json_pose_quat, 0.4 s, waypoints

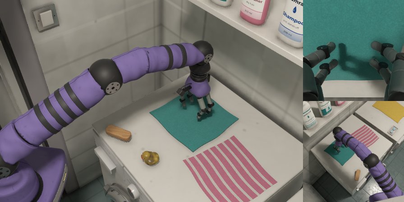R 587 407 48, 0 0 -100, -73 68 0, 62, tips 18 -39 147, 18 39 147, -18 39 147, -18 -39 147. Camera 570 -466 941, -12 70 -71, 99 15 -2
{"arm": {"position": [0.587, 0.407, 0.048], "rotation": [0.001, 0.398, -0.917, -0.001], "gripper": 0.062, "thumb": [0.018, -0.039, 0.147], "index": [0.018, 0.039, 0.147], "middle": [-0.018, 0.039, 0.147], "ring": [-0.018, -0.039, 0.147]}}

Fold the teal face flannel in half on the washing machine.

{"arm": {"position": [0.585, 0.407, 0.019], "rotation": [0.000, 0.399, -0.917, -0.001]}}
